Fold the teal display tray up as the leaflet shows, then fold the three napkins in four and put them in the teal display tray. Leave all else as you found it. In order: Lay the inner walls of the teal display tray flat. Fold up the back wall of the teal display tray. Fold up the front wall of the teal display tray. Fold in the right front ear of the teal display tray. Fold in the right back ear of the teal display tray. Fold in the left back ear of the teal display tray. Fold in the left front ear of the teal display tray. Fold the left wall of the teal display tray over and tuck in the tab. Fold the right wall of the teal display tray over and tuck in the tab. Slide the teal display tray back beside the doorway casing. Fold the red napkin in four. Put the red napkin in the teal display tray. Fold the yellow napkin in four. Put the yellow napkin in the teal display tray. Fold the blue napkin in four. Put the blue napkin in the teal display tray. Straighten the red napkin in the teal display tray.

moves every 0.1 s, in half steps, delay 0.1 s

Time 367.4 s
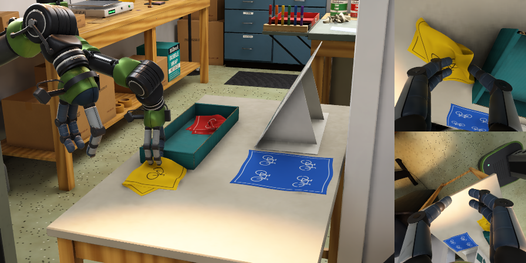C520 R442597499500600500426500567031t500475645i512523647m488524647e354569544 L469646604502599485521514597030t500524646i512477646m488477647e396568645

L498476500
L498464500
L498454502500502500500
L500450502500504500500
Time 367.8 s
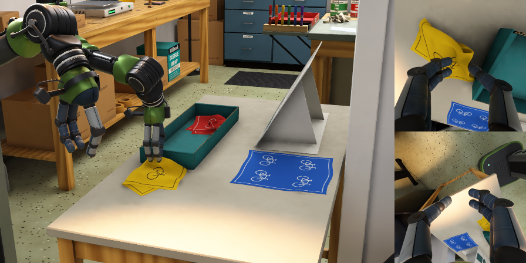C520 R442597499500600500426500567031t500475645i512523647m488524647e354569544 L469643604502599485521514597030t500524646i512477646m488477647e396568645

L506452509498508502500
L513456516499514504500
L519458523497520507500
L521458527495524507500
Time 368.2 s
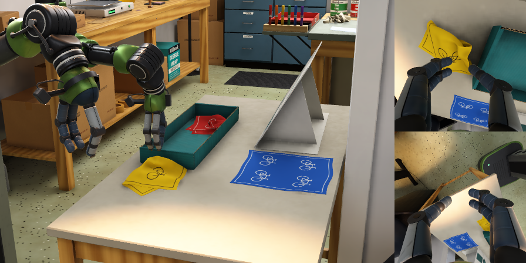C520 R442597499500600500426500567031t500475645i512523647m488524647e354569544 L470635605500599484525515596030t500524646i512477646m488477647e395568646

L522460530495526507500
L522460530495526505500
L519466527497522505500
L514472522498518502500
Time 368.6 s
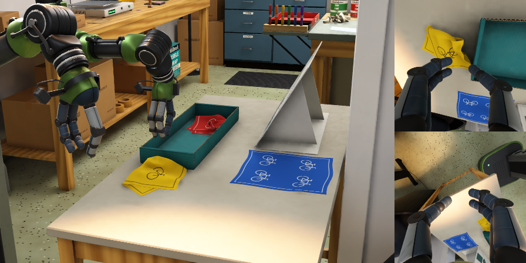C520 R442597499500600500426500567031t500475645i512523647m488524647e354569544 L473628610494598482538519590030t500524646i512477646m488477647e395568646

L509482515498510502500
hold
L501496504
hold
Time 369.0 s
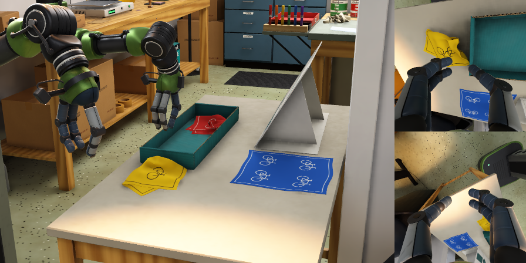C520 R442597499500600500426500567031t500475645i512523647m488524647e354569544 L476625613490598481545521587030t500524646i512477646m488477647e396568646

hold
R505504513500498500500 L503496504502506500500
R514512530500496500500 L505492505502512498500
R525524556500492500500 L512488510502522498500
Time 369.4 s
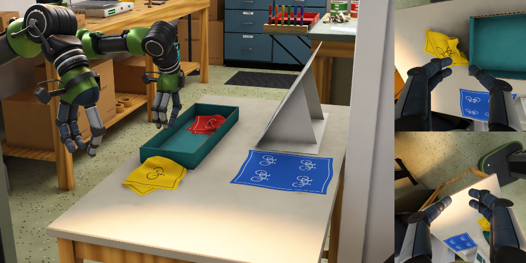C520 R443598500500600500426500567031t500475645i512523647m488524647e354569544 L476624613490598482546521586030t500524646i512477646m488477647e396568646

R535532577500488500500 L517482515504528497500
R541538588502486500500 L522480518504534497500
R544540594502486500500 L522478522505534495500
R544540594502486500500 L522480522503536495500
